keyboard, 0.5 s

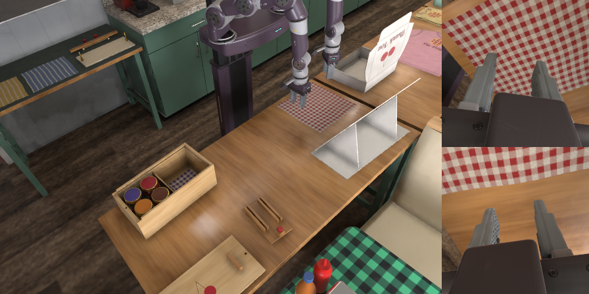R 257 989 1217, 0 100 0, 63 1 -78, 43. L 419 940 1362, 0 100 0, 6 0 -100, 43. Base. Camera 1092, -7 71 70, 99 10 0

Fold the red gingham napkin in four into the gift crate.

R> d8 f27 w9 L> d23 f27 w10 q19
